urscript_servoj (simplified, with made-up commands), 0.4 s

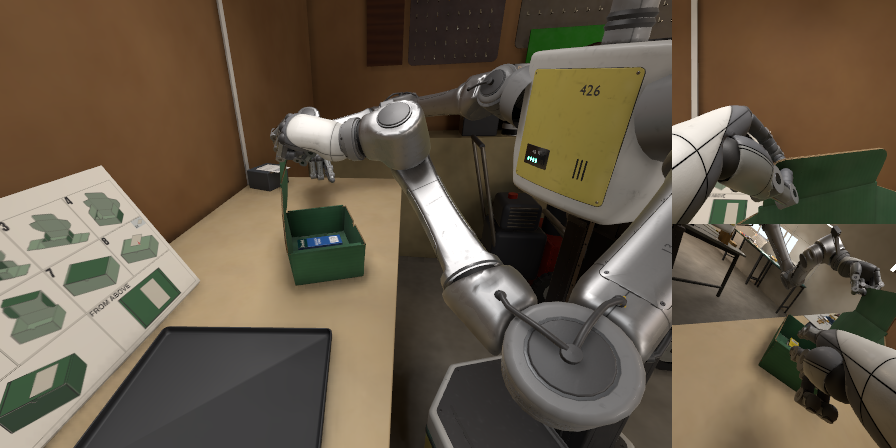R joints 30 77 -38 77 -45 81 84, 524 -416 942, -1 24 -97, 0 97 24, 0, tips 30 105 101, 29 155 105, 5 37 83, -10 34 77. L joints 51 27 -51 122 1 -62 93, 627 -91 1120, 38 -71 -60, -85 0 -53, 0, tips 19 -45 122, 19 -60 124, 7 -49 67, -11 -46 60. Torso joints 703. Camera 636 527 1263, -14 -89 -43, -98 17 -4
right: servoj([0.5233, 1.3477, -0.6557, 1.3480, -0.7922, 1.4177, 1.4662])
right: rq_move(255)
right: set_thumb([0.030, 0.105, 0.101])
right: set_index([0.029, 0.155, 0.105])
right: set_middle([0.005, 0.037, 0.083])
right: set_ring([-0.010, 0.034, 0.077])
left: servoj([0.8883, 0.4788, -0.8906, 2.1216, 0.0230, -1.0801, 1.6264])
left: rq_move(255)
left: set_thumb([0.019, -0.045, 0.122])
left: set_index([0.019, -0.060, 0.124])
left: set_middle([0.007, -0.049, 0.067])
left: set_ring([-0.011, -0.046, 0.060])
set_torso([0.703])

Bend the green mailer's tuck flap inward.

right: servoj([0.5256, 1.3479, -0.6559, 1.3464, -0.7918, 1.4197, 1.4672])
right: rq_move(254)
right: set_index([0.029, 0.154, 0.105])
left: servoj([0.8006, 0.4561, -0.9221, 2.0778, -0.2216, -0.9350, 1.6177])
left: set_thumb([0.020, -0.063, 0.113])
left: set_index([0.023, -0.041, 0.112])
left: set_middle([0.007, -0.048, 0.068])
left: set_ring([-0.011, -0.045, 0.061])
set_torso([0.702])
